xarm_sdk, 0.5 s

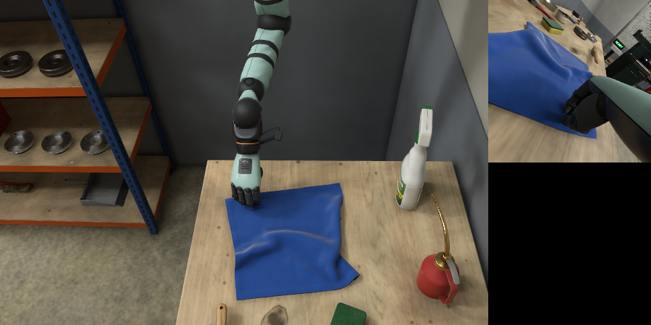R 342 -21 17, 1 0 -100, 100 0 1, 3, tips 15 38 124, 21 57 125, 5 56 125, -12 57 122, -30 58 110. Base. Camera 1078 114 1004, -65 -13 -75, -9 99 -10
arm.set_servo_cartesian([342.5, -20.9, 16.5, 179.2, 0.2, 89.9])
arm.set_gripper_position(27)
arm.move_thumb(15.0, 38.4, 124.2)
arm.move_index(21.3, 56.5, 125.3)
arm.move_middle(5.0, 56.4, 125.2)
arm.move_ring(-11.6, 56.9, 121.8)
arm.move_little(-30.4, 58.3, 109.7)
base.move(0.0, 0.0, 0.0)

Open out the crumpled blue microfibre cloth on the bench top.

arm.set_servo_cartesian([288.2, -42.2, 13.3, 179.4, 0.1, 85.7])
arm.set_gripper_position(48)
arm.move_thumb(15.2, 35.7, 124.9)
arm.move_index(21.2, 56.5, 124.8)
arm.move_middle(5.0, 57.5, 125.2)
arm.move_ring(-12.0, 56.8, 121.8)
arm.move_little(-30.0, 58.3, 109.7)
base.move(0.1, 0.1, 0.0)
